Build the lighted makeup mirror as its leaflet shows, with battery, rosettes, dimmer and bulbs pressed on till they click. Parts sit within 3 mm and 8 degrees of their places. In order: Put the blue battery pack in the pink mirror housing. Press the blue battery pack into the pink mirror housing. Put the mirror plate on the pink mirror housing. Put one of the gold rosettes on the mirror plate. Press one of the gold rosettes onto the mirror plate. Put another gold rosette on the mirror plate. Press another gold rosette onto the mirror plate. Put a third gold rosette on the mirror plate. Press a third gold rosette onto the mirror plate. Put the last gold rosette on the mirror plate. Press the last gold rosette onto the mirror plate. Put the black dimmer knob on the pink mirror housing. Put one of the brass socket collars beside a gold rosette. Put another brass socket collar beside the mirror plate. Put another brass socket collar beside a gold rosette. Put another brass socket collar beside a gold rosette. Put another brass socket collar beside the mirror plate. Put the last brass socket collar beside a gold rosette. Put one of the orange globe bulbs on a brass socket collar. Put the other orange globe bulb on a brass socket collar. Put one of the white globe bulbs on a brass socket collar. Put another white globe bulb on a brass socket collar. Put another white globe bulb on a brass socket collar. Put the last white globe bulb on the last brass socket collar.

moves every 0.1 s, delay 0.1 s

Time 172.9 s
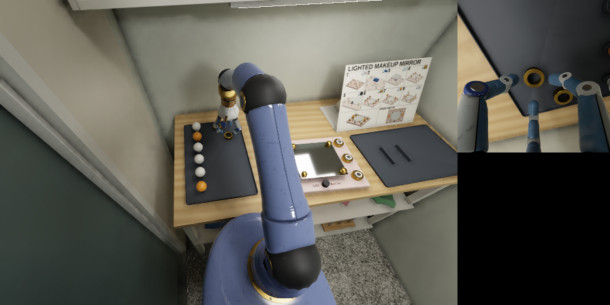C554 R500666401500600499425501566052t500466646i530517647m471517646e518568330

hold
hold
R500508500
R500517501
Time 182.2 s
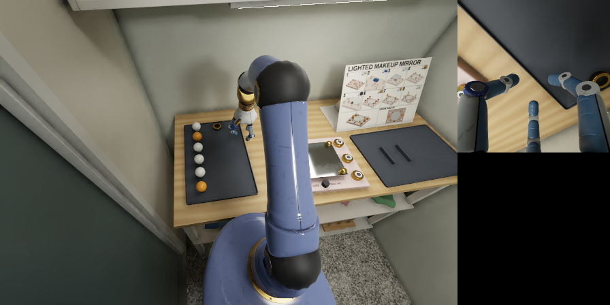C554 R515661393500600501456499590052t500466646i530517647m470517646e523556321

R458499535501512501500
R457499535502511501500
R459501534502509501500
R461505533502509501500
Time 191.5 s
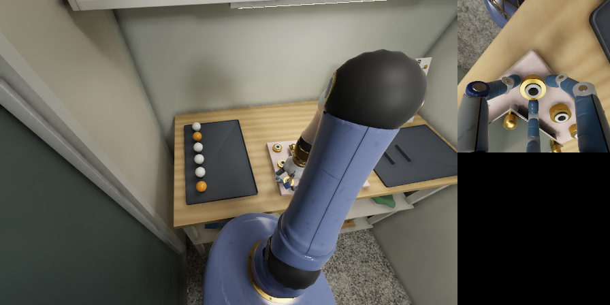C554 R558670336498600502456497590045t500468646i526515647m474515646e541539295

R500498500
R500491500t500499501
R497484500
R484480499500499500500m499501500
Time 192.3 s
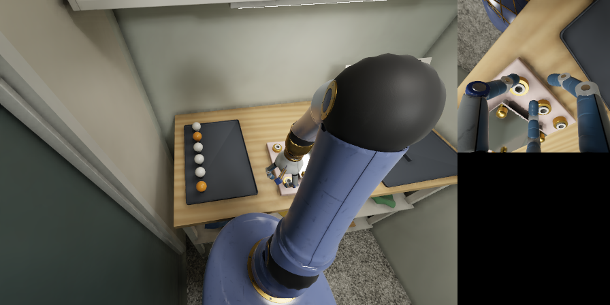C554 R547661336499600502454497589051t500467647i529516647m471517646e536535284

R447493497499497500500
R448493496
R448493495499498501500
R448494495499497501500
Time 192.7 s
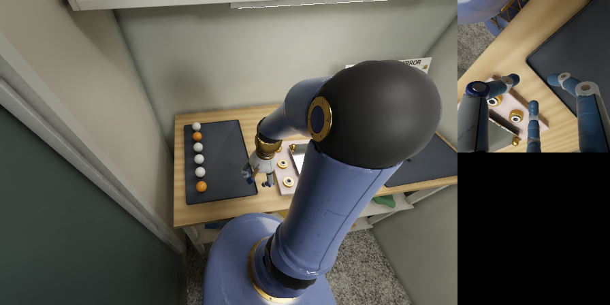C554 R525658334500600501451499587051t500467647i529516647m471517646e531534279

R448494496499497501500
R448494496499497501500
R448493496499497501500
R448494497
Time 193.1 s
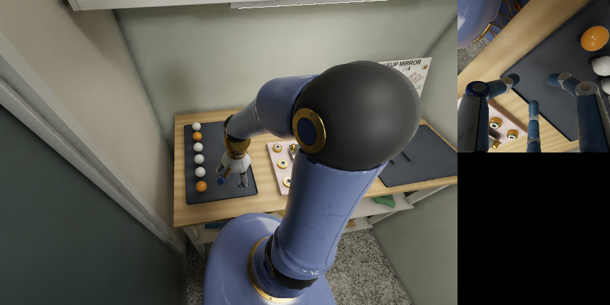C554 R503655333501600501448500585051t500467647i529516647m471517646e526534280

R448495497499498501500
R451498497
R456503496500498501500
R472510498
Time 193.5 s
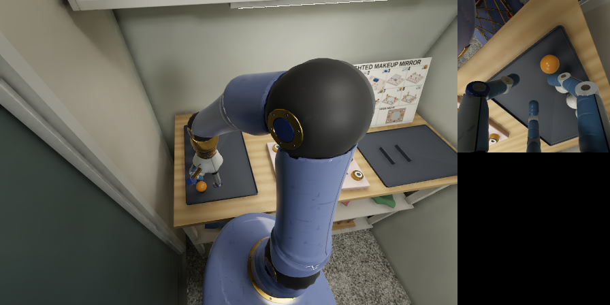C554 R482653331501600500446501584051t500467647i529516647m471517646e520536284

R488515499500499501500
R498511500
R500504500
hold
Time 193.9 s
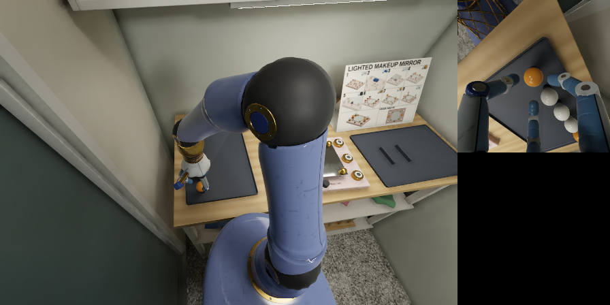C554 R474657331501600500444501583051t500467647i529516647m471517646e516538289

hold
R501511500e493504504
R501522500
R500524500
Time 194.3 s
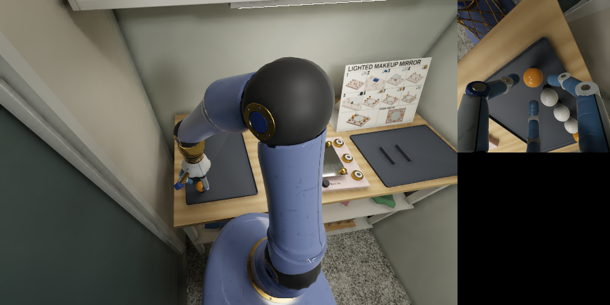C554 R474659331500600500444500583051t500467647i529516647m471517646e514539290

R500519500
R501511500
hold
R500500500
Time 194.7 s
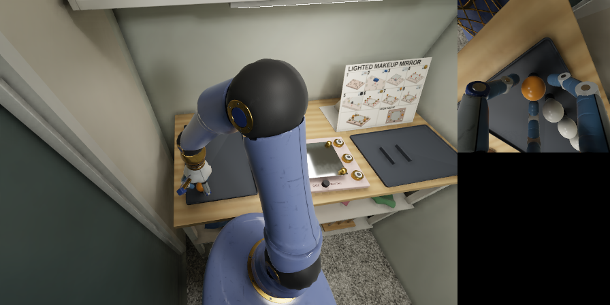C554 R474667331500600500444500583051t500467647i529516647m471517646e511541295

hold
Rt500503500i498499500m502499500
Rt500505500i496498500m504498500
Rt500505500
Rt500505500i496498500m504498500
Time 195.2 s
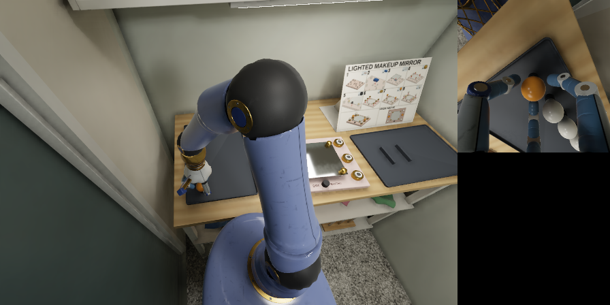C554 R474667331500600500444500583047t500469647i527516647m472516646e511541295

Rt500505500i496498500m503498500
Rt500505500i496498500m503498500
Rt500503500i496497500m503498500
Rt500500499i500499500m504498501
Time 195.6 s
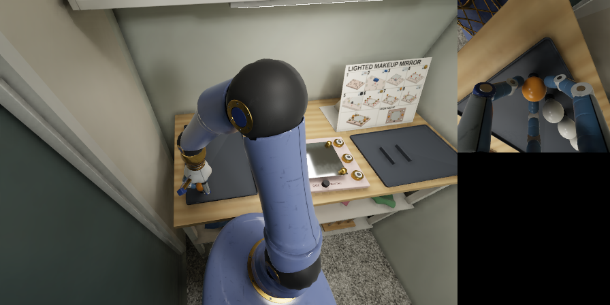C554 R474667331500600500444500583037t500475647i523514647m476514646e511541295

Rt500505498i495497498m504498499
Rt500511496i488493494m511494495
Rt500513495i485492493m512493493
hold
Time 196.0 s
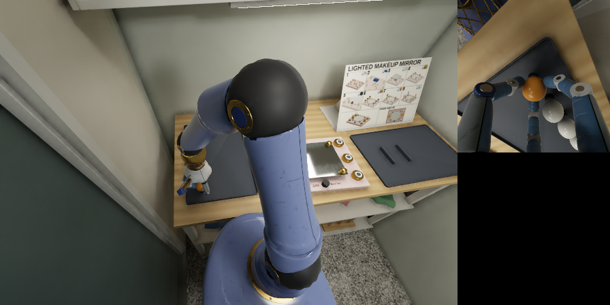C554 R474667331500600500444500583034t500476646i522513646m478513647e511541295

Rt500511496
Rm511493495
R500499500i487492494
R500492500
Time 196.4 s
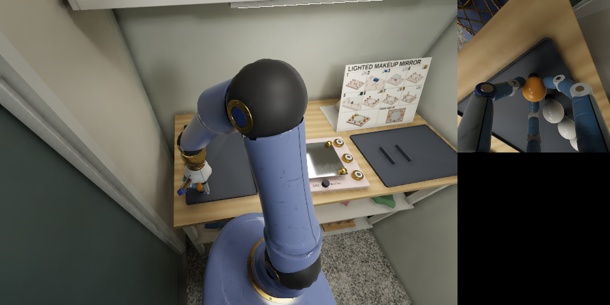C554 R474667331500600500444500583033t500477646i522513646m478513646e511541295

R500484500
R500477500
R500476500t500512495i485491493m513492494
R500484500t500511496i487492494m512493495
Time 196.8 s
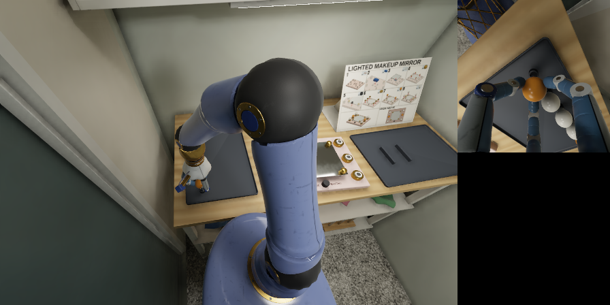C554 R474660331500600500444500583033t500477646i522513646m478513646e513539291

R500494500t500512495i485491493m513492494
Rt500511496i487492494m512493495
hold
R502500501
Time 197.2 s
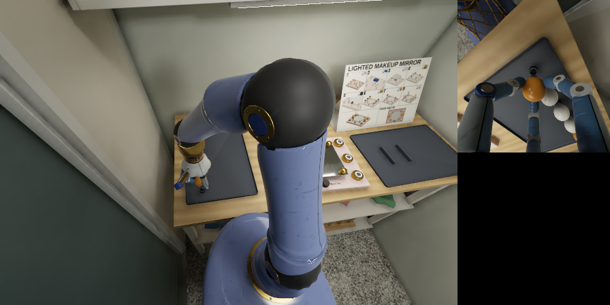C554 R474657331500600500444500583033t500477646i522513646m478513646e515538288

R509499502500498500500
R519499504500496500500
R533498507500495500500
R543497510500494500500
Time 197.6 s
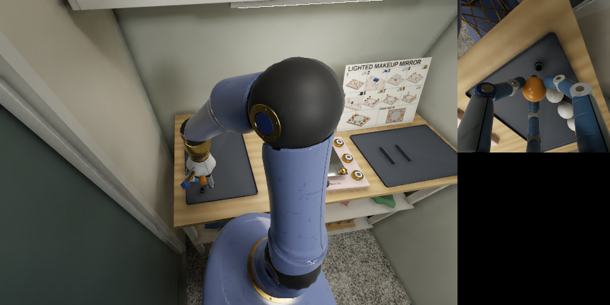C554 R480657332500600500441500581033t500477646i522513646m478513646e517538288

R551497512500493500500i486491493
R553497512500493499500t500513494i484490492m514491493
R553497512500493499500t500514494i482489491m516490492
R554497512500493499500t500515494i481489491m517490492
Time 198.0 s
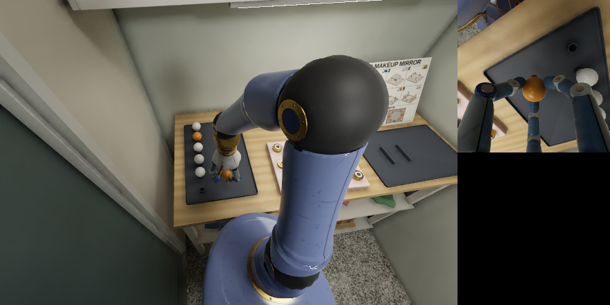C554 R501656337500600500433500575033t500477646i521513646m478513646e524536285

R554496513500492499500
R554497513500492499500
R554497512500492499500
R554497512500491499500
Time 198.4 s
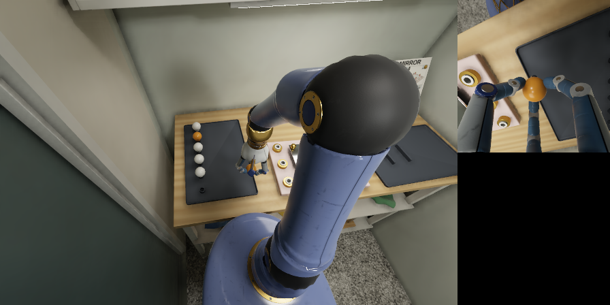C554 R524655342499600499425500566032t500477646i521513646m478513646e530535284

R555497513500491499500
R554497513500491499500
R554497512500491499500
R555497513501491499500
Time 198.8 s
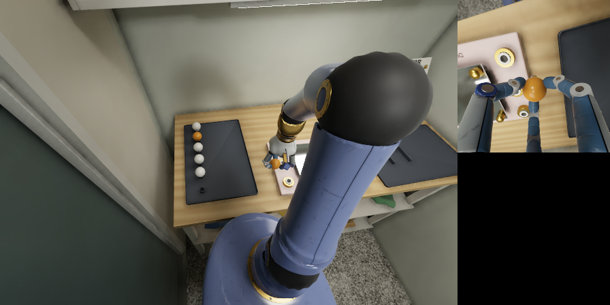C554 R547653347499600499417500556032t500477646i521513646m478513646e535536287

R555497513501492499500
R554497513500492499500
R554497512500491499500
R555497513500491499500
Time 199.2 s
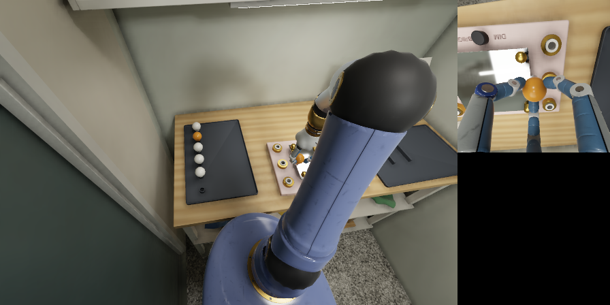C554 R570652352499600499411500545032t500477646i521513646m478513646e543539293

R554497512500492499500i482488491
R554497512501492499500
R554497512501493499500
R554497513501493499500
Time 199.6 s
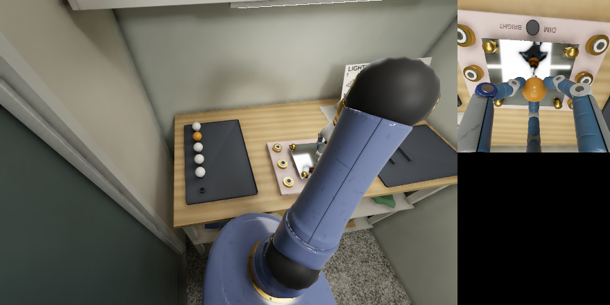C554 R594651357499600499406500533032t500477646i521513646m478513646e553544300

R553497513500493499500
R553498512500494499500
R552501512501494499500
R546506511501495499500
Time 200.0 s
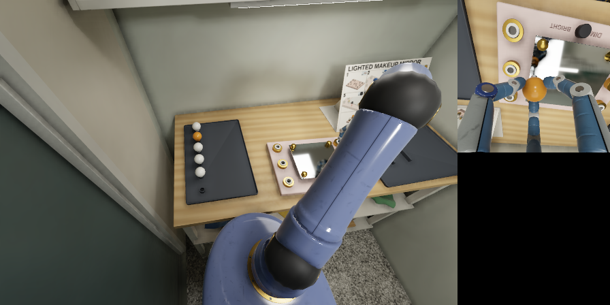C554 R617650361499600498403500524032t500477646i521513646m478513646e565552307

R529512507501497499500
R513516503500498499500
R503511501
hold
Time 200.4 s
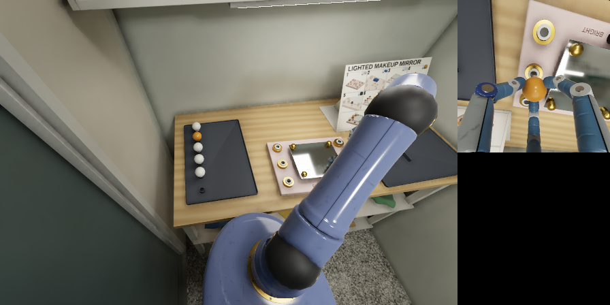C554 R627655364500600498402500519032t500477646i521513646m478513646e574561311

hold
hold
R499504500
R500509500
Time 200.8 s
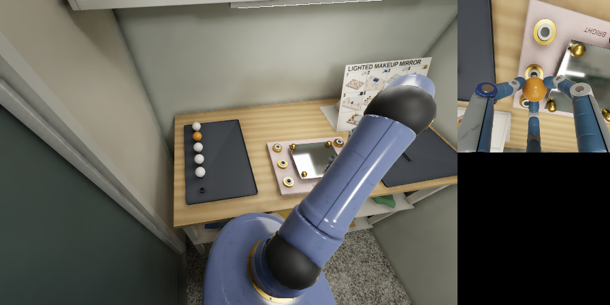C554 R627656364500600499402501519032t500477646i521513646m478513646e574561311

R500510500
R500508500
R500505500
hold
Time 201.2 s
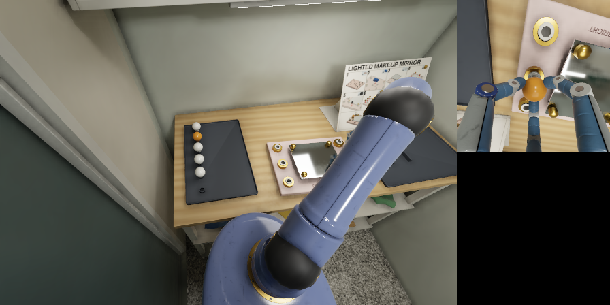C554 R627659364500600499402500519032t500477646i521513646m478513646e575563312

hold
hold
R500504500
R500508500
R500508500
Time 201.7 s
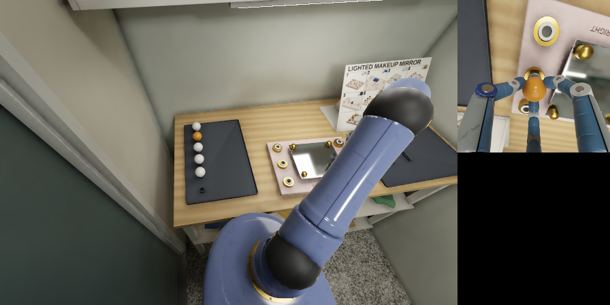C554 R627661364500600499402500519032t500477646i521513646m478513646e575563312

R500506500
R500505500
R500507500
hold
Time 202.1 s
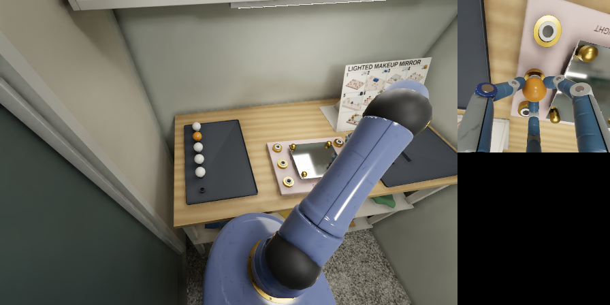C554 R628663364500600499402501519032t500477646i521513646m478513645e576564313

hold
R499502500
R499498500
R499498500
R500498500
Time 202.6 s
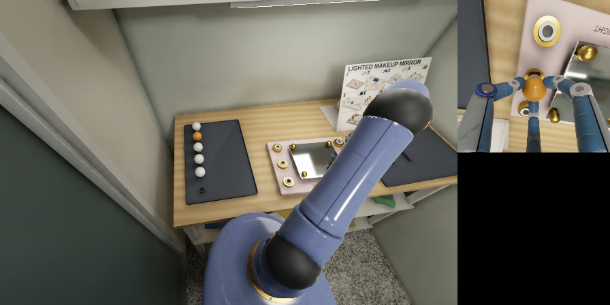C554 R627662364500600498402500519032t500477647i521512646m478512646e576564313

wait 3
R500497500
hold
hold
Rt500511495i486491493m513493494
Rt500504498i495497498m505498498
R499498500t500499500i501500500m499500500
Rt500499500i501501500m499501500
Rt500498500i501501500m498501500
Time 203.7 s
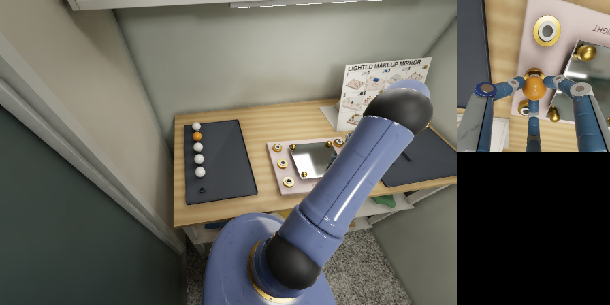C554 R627662364500600499402501519035t500476647i522513647m477513646e575564312

R500500500t500498500i502501500m498501500
Rt500493500i505503500m495503500
Rt500492500i505503500m494503501
Ri504502500m496502501
hold
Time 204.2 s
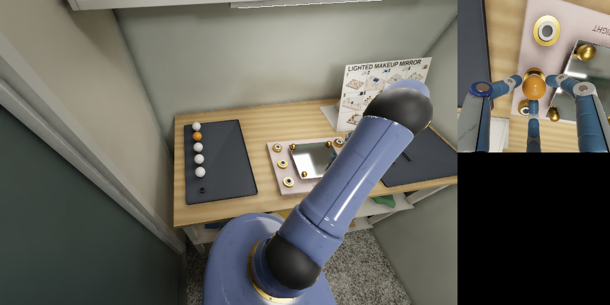C554 R627662364500600499402501519046t500469647i527516647m473515646e575564312

R500498500
R500490500m500501500
R498481500
R487474502500501500500
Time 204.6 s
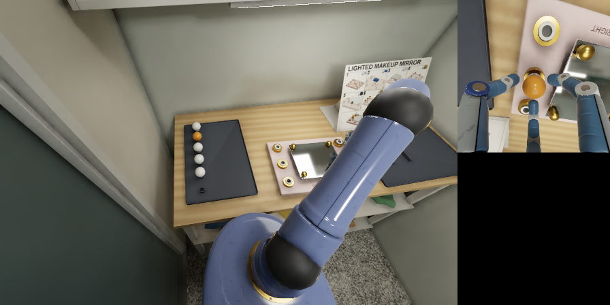C554 R627660364500600499402501519050t500466647i528516647m471516647e575563312

R474472505500503500500
R459481507500504500500
R448491509500505500500
R443497510500505501500
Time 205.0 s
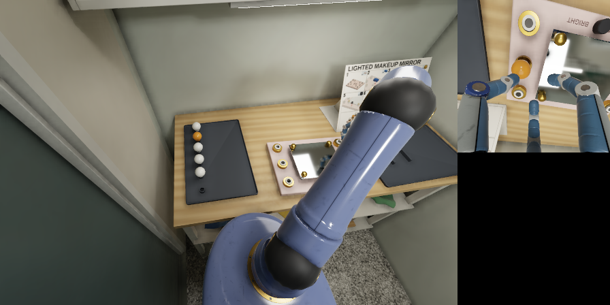C554 R617650366501600499403501523050t500466647i528516647m471517647e568556310

R443499510500505501500
R444500510500506501500
R444501510499507501500
R444501510499507501500
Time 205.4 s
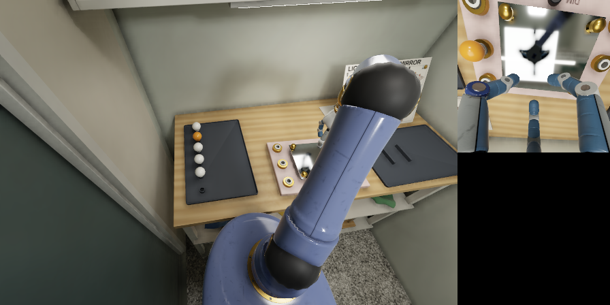C554 R593650370501600500405501531050t500466647i528516647m471517647e556549308

R444500510500507500500e473494501
R443500509500507500500e473495501
R443500510500507501500
R444500510500507501500
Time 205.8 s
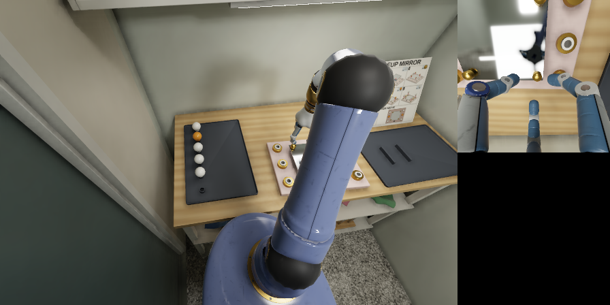C554 R569650375501600499409501541050t500466647i528516647m471517647e545547309

R444500510500507501500
R444500509500507501500
R444501510500507500500
R444501510500508500500
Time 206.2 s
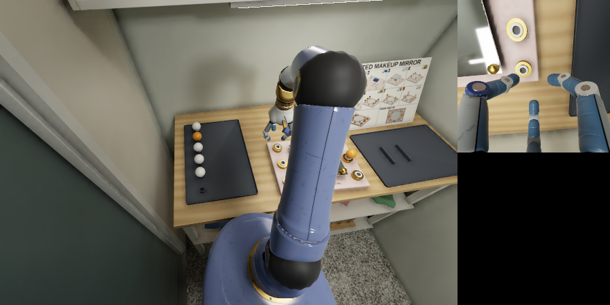C554 R545650379501600499414501550050t500466647i528516647m471517647e535546310

R443500510500508501500
R443500510500507501500
R445500510500507501500
R444501509500507500500
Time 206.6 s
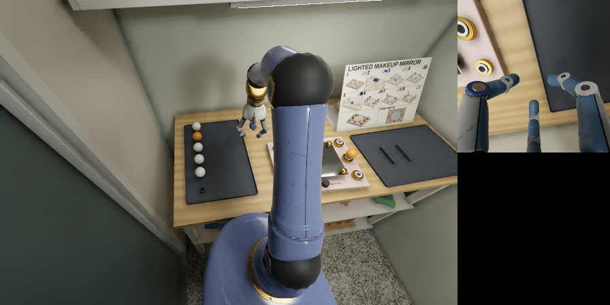C554 R521650384501600499420501560050t500466647i528516647m471517647e526549313

R444500510501506500500
R444500510501506501500
R444501510500506501500
R443501510500506501500
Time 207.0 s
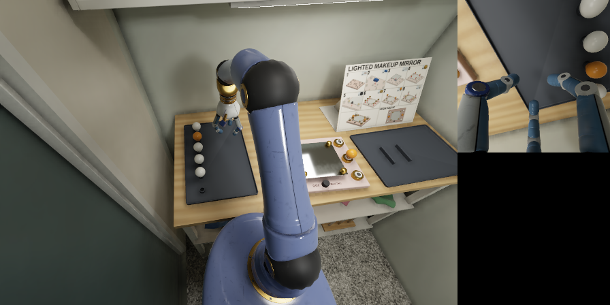C554 R497650388501600499426501567050t500466647i528516647m471517647e515554317

R444502510500506500500
R446504509501505500500
R452508508501504501500
R468514505501503501500
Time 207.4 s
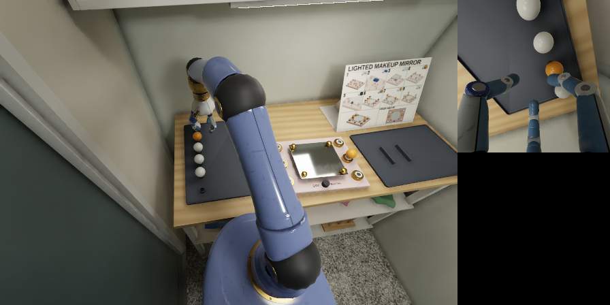C554 R474651393501600499432502574050t500466647i528516647m471517647e504563322

R486518503
R497512501
R500504500
hold
